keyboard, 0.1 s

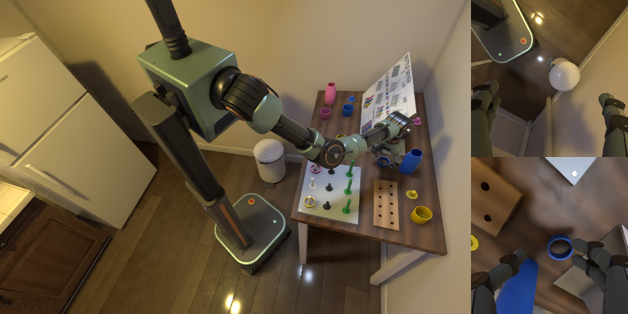R 454 925 603, 9 99 4, -37 0 93, 59, tips 0 -39 145, 12 37 147, -12 37 146. L -195 871 1047, 0 100 0, -22 0 98, 126, tips 0 75 145, 12 -74 147, -12 -74 147. Base. Camera 994, -18 77 61, 97 23 0

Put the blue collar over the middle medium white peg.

R> d2 f6 w3
